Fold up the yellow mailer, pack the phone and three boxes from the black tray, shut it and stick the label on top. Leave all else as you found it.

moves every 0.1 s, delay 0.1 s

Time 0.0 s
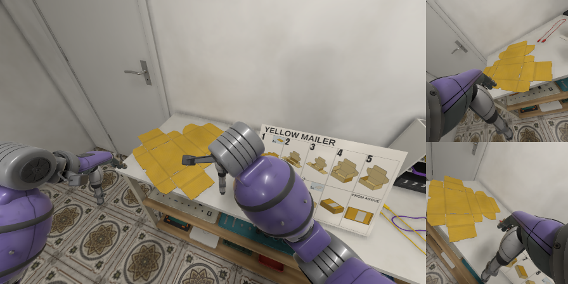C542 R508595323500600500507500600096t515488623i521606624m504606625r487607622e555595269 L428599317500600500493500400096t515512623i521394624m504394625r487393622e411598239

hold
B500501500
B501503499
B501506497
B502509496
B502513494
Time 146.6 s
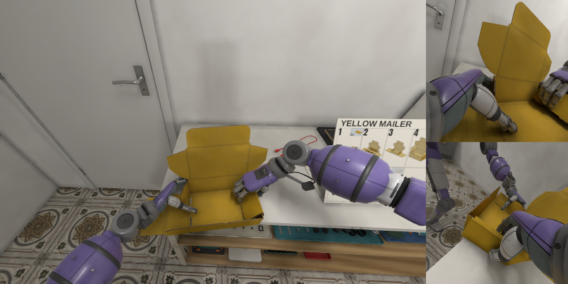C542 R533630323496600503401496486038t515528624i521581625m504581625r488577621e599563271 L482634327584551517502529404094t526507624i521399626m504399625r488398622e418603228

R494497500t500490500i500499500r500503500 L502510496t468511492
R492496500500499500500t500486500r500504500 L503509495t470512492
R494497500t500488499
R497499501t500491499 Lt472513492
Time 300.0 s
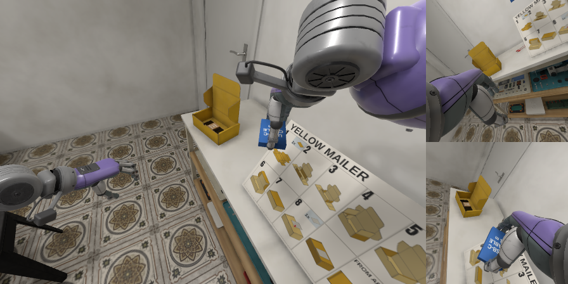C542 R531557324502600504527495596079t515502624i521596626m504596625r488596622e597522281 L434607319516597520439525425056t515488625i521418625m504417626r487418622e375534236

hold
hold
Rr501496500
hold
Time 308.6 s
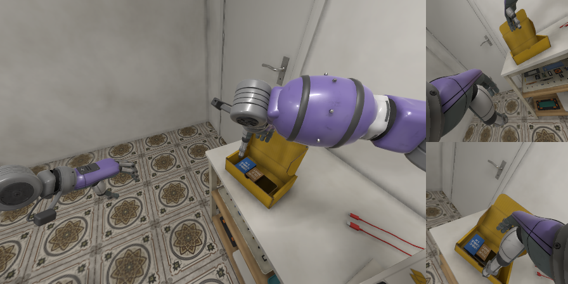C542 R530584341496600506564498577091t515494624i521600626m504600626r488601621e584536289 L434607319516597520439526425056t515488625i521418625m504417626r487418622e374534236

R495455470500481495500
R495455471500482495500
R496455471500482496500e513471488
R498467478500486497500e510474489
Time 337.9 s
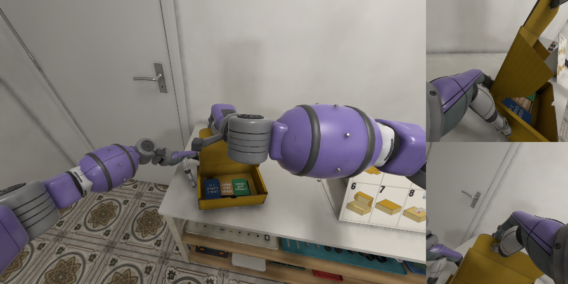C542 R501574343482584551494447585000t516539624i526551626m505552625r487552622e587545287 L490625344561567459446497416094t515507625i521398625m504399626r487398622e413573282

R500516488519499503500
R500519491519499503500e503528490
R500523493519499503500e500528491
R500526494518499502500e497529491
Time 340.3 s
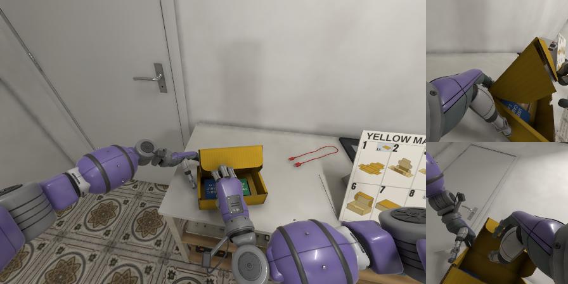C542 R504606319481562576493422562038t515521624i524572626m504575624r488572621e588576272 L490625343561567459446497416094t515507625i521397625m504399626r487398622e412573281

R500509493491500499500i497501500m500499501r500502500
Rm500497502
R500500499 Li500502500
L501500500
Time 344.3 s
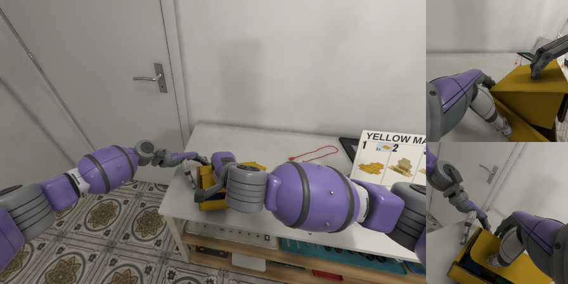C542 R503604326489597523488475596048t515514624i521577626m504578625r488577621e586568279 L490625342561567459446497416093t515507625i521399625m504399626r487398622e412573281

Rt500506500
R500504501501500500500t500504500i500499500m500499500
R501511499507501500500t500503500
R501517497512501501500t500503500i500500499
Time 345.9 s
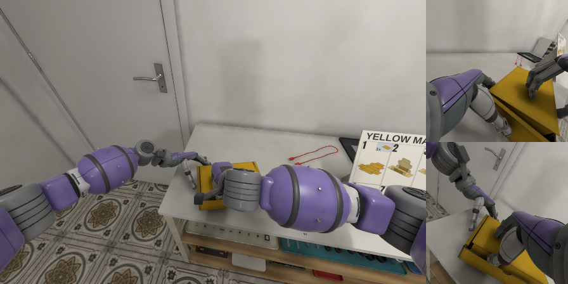C542 R503615323493600503488496599043t515518625i521574625m504578625r488576621e584568280 L490625342561567459446497416094t515507625i521399626m504399626r487398622e412573281

R500503503483500498500t500502499m500497500
R500503502485500499500t500497500i500504500m500501500r500502500
R500503501491500499500t500495500i500505500m500503500r500504500 Li500501500
R500504500m500504501r500503500
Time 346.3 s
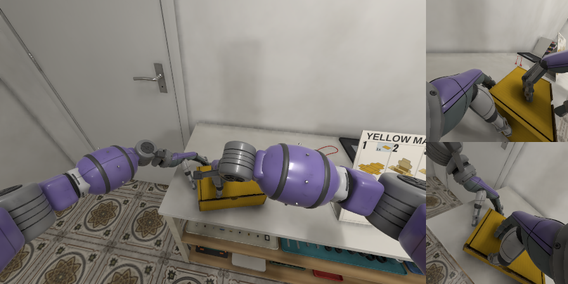C542 R503616323495598483488517598045t515517624i521577625m504577625r488578621e581566283 L490626342561567459446497416093t515507625i521399625m504399626r487398622e412573281

Rm500504501
R500501500i500502500
R500494500i500502500m499504501
R500486499i500502500m499504501
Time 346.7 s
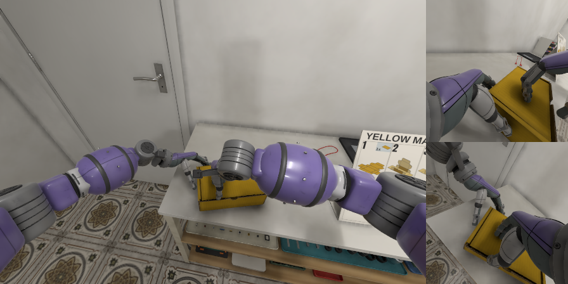C542 R503615323495598482488517598050t515515624i521579625m504580625r488579621e581566283 L490626342561567459446497416093t515507625i521399625m504399626r487398622e412573281

R500480498m500501500
R500480498i500499500m500499500e502489505 Li500500501
R500488499i500499500
R500496499499500500500m500498500
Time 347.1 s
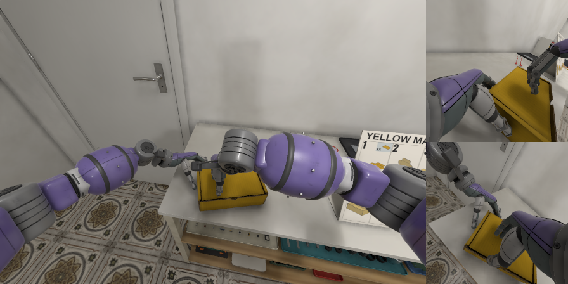C542 R504608322495598483488517598050t515515624i521579625m504580626r488579621e582562284 L490625342561567459446497416094t515507625i521398626m504399626r487398622e412573281

hold
hold
R512500502508502499500t500503501i500497500m500497500r500497500 L493494506
R524500502516504499500t500505501i500495500m500495500r500495500 L484487512
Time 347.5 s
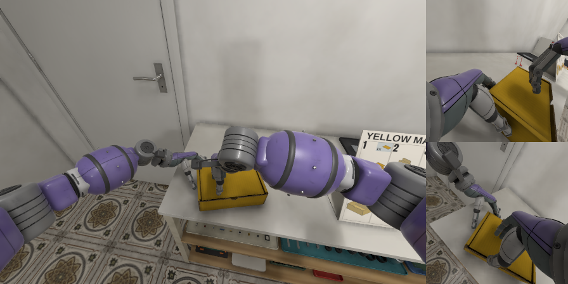C542 R506607323496599487490513599048t515515624i521578625m504578626r488579621e583562283 L489624343561567458446497416093t515507625i521399626m504399626r487398622e412572281

R529499501519505499500t500505500i500495500m500495500 L475480509
R530499500519505499500t500505500i500495500m500495500r500495500 L468475502
R533501498519505498500t500505500i500495500m500495500r500495500e528503476 L463474497501500500500i500499500e474482489
R536502496519504498500e529502472 L464475493502501501500
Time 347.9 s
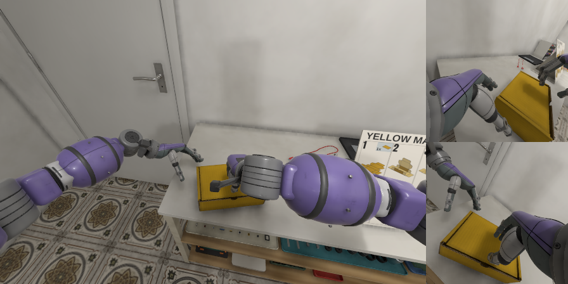C542 R517607324497599512496488599037t515520624i521572625m504573626r488573622e592564277 L478616345561568459446498416093t515507625i521399626m504399626r487398622e407568280

R542504495519504498500t500510498i500495499m500496499e532501466 L468479487506504504500
R548506494518505498500t500501500i500499500m500499500e533500460 L473484481509507506500
R549506493518505498500i500501500e531499457 L475488477511509507500
R547506491519505498500e527498458 L475490474513509508500
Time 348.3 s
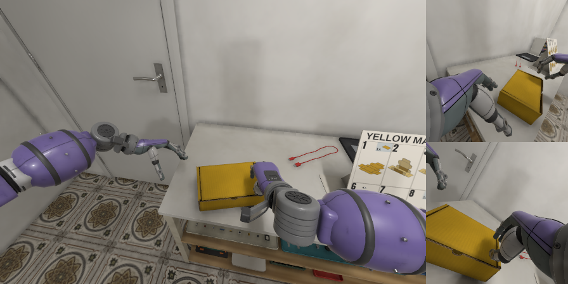C542 R539609322502591542502458591029t515525624i521569625m504569625r488570621e609564258 L463608337552577464439504421093t515507625i521400626m504399626r487398622e393559271

R541506489519505498500m500501500 L476490473513509508500
R535507488519505498500 L476490473513510508500
R530508486519505498500 L475490473513510508500
R525508485519505498500 L476490473513509508500
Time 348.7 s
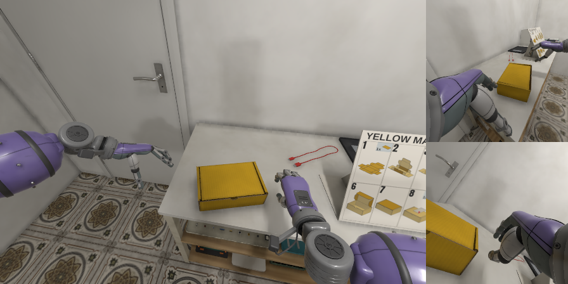C542 R554611318508575565507434575031t515524625i521570625m504570625r488570621e616565243 L452604326537589475428511431093t515507625i521400626m504399626r487398622e383551258

R522508484519505498500 L476491472513509507500
R520507484518504499500 L477491473512509507500
R512504490512502499500 L486495483507506505500
L495498495
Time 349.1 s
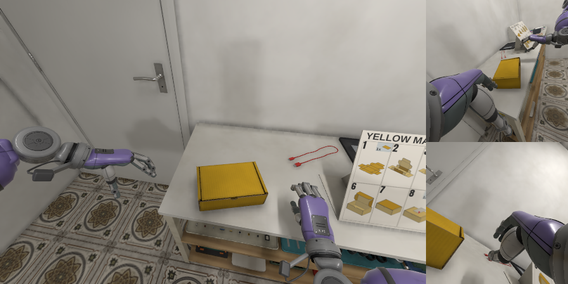C542 R563612313512558581509418557031t515524625i521570625m504570625r488570621e616568237 L443600316526596487420514442093t515507625i521400626m504399626r487398622e377542247

hold
L500500501
hold
hold
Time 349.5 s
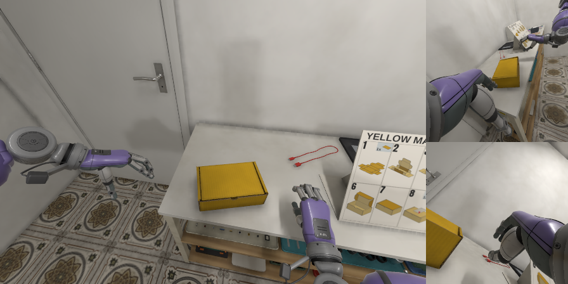C542 R563613313513557581509418556031t515524625i521570625m504570625r488570621e616568237 L443600316525596487419513442093t515507625i521400626m504399626r487398622e377542247

hold
B500499500
B500497500
B499495500
B498494500
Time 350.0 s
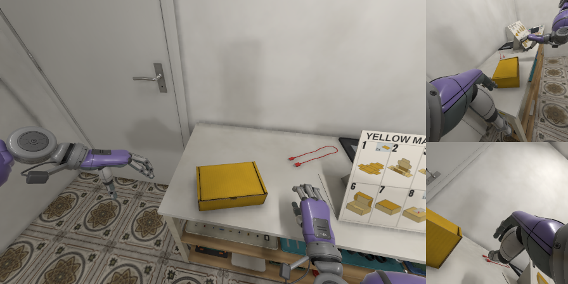C542 R563613313513557581509418556031t515524625i521570625m504570625r488570621e616568237 L443600316525596486419513442093t515507625i521400626m504399626r487398622e377542247

B498492500
B498491500
B498489500
B498488499
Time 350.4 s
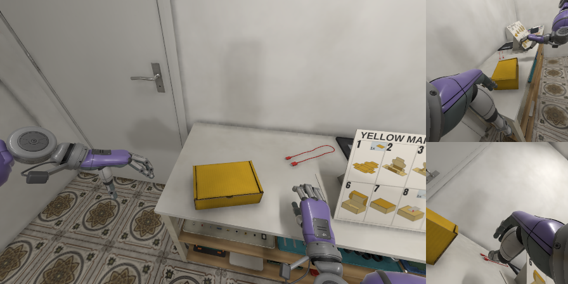C542 R563613313513557581509418556031t515524625i521570625m504570625r488570621e615568237 L443600316525596487419513442093t515507625i521400626m504399626r487398622e377542247

B498486499
B497485500
B496484500
B496482500
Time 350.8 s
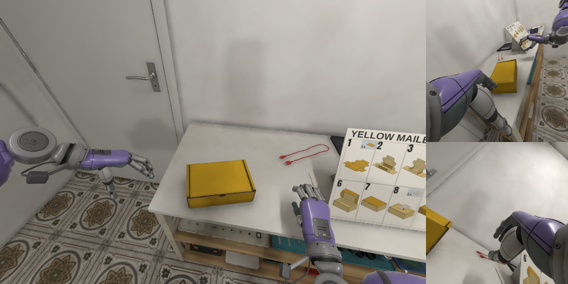C542 R563613313513557581509418557031t515524625i521570625m504570625r488570621e616568237 L443600316525596486419513442093t515507625i521400626m504399626r487398622e377542247

B496481500
B496479500
B496478500
B496477499
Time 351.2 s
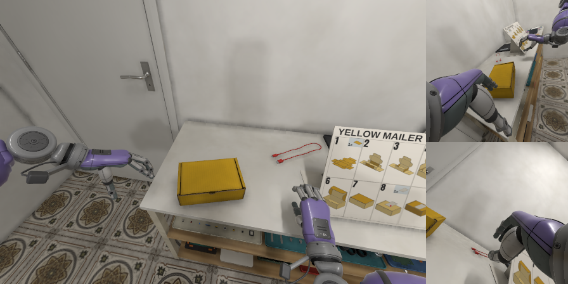C542 R563613313513557581509418556031t515524625i521570625m504570625r488570621e616568237 L443600316525596487419513442093t515507625i521400626m504399626r487398622e377542247

B495476499
R500500500 B495474500
B494473500
B494471500
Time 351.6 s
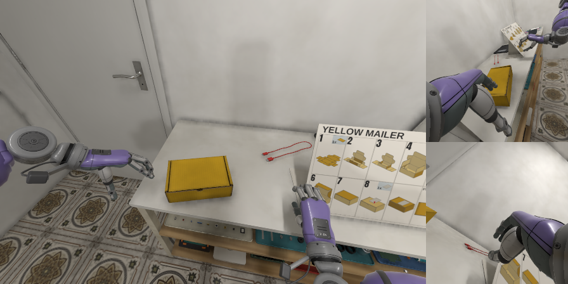C542 R563613313513557581509418556031t515524625i521570625m504570625r488570621e616568237 L443600316525596486419513442093t515507625i521400626m504399626r487398622e377542247

B494470499
B494470499
B494469500
B494468500
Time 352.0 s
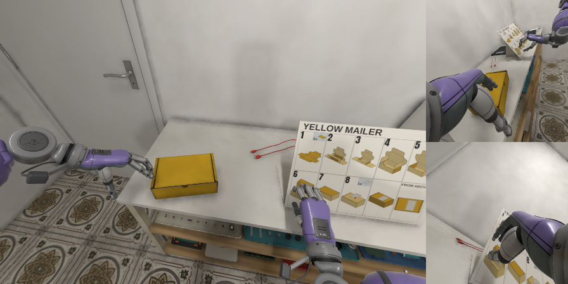C542 R563613313513557581509418557031t515524625i521570625m504570625r488570621e616568237 L443600316525596487419513442093t515507625i521400626m504399626r487398622e377542247

B493467500
B493465499
B493465499
B493464499
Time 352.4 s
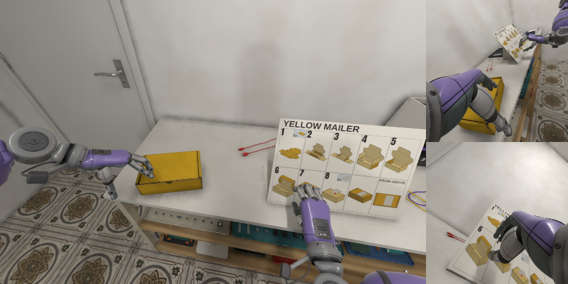C542 R563613313513557581509418556031t515524625i521570625m504570625r488570621e616568237 L443600316525596487419513442093t515507625i521400626m504399626r487398622e377542247

B493463500
B493463500
B492462500
B492461499
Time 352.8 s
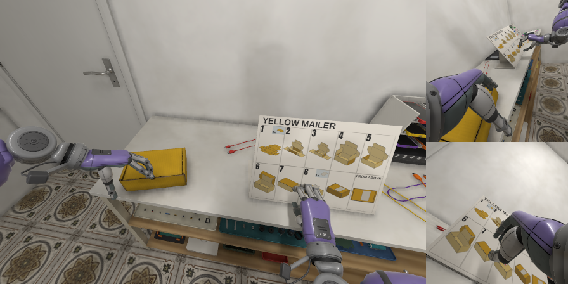C542 R563613313513557581509418557031t515524625i521570625m504570625r488570621e616568237 L443600316525596486419513442093t515507625i521400626m504399626r487398622e377542247

B492460499
B492460499
B492460500
B492459500
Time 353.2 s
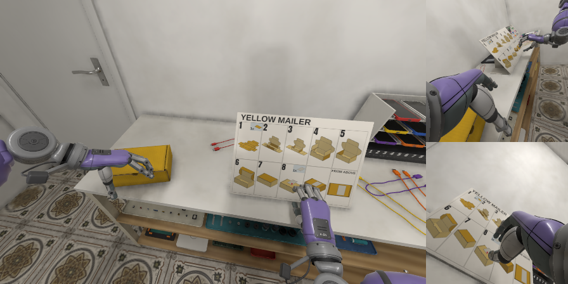C542 R563613313513557581509418557031t515524625i521570625m504570625r488570621e616568237 L443600316525596486419513442093t515507625i521400626m504399626r487398622e377542247

B492460499
B492459499
B492459499
B492459500
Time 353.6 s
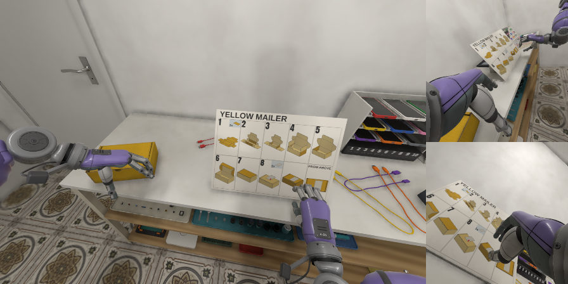C542 R563613313513557581509418556031t515524625i521570625m504570625r488570621e616568237 L443600316525596487419513442093t515507625i521400626m504399626r487398622e377542247

B491459500
B491459500
B492459499
B492459499
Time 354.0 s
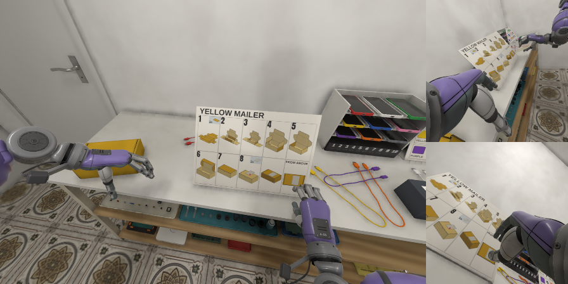C542 R563613313513557581509418556031t515524625i521570625m504570625r488570621e616568238 L443600316525596487419513442093t515507625i521400626m504399626r487398622e377542247

B492458499
B492459500
B492459500
B492460499
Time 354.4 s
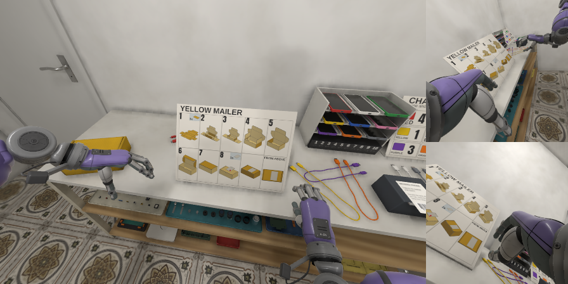C542 R563613313513557581509418556031t515524625i521570625m504570625r488570621e616568237 L443600316525596487419513442093t515507625i521400626m504399626r487398622e377542247

B492460499
B492460499
B492460500
B492462500
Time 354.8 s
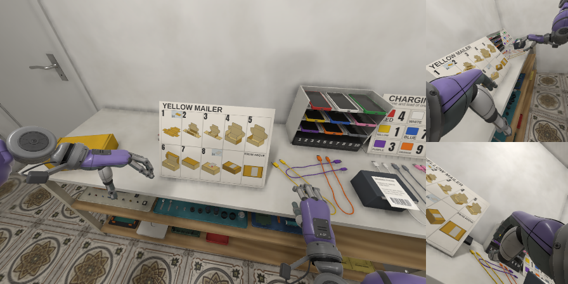C542 R563613313513557581509418556031t515524625i521570625m504570625r488570621e616568237 L443600316525596487419513442093t515507625i521400626m504399626r487398622e377542247

B492462500
B493463499
B493463499
B493464499
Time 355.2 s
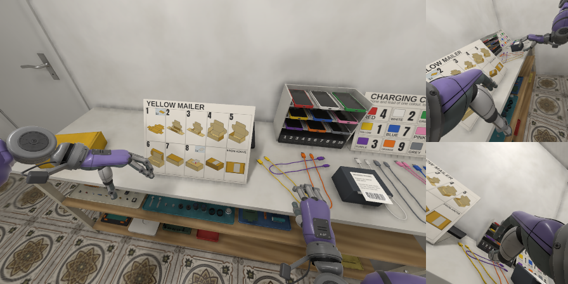C542 R563613313513557581509418556031t515524625i521570625m504570625r488570621e616568237 L443600316525596487419513442093t515507625i521400626m504399626r487398622e377542247

B493464500
B493466500
B493467499
B493467499
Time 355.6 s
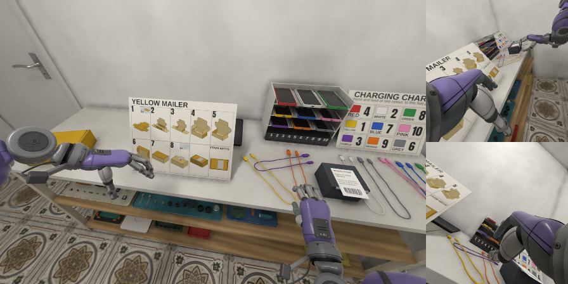C542 R563613313513557581509418557031t515524625i521570625m504570625r488570621e616568237 L443600316525596487419513442093t515507625i521400626m504399626r487398622e377542247

B494469500
B494470500
B494471500
B495473499
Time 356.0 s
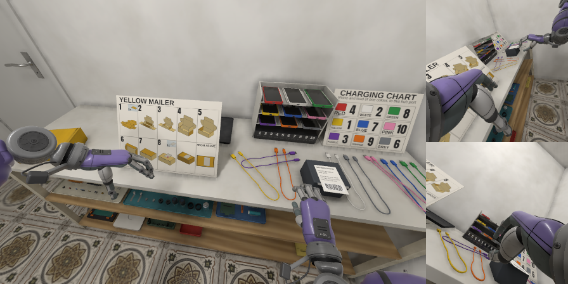C542 R563613313513557581509418556031t515524625i521570625m504570625r488570621e616568237 L443600316525596487419513442093t515507625i521400626m504399626r487398622e377542247

B495474499
B495475500
B495476500
B495476500
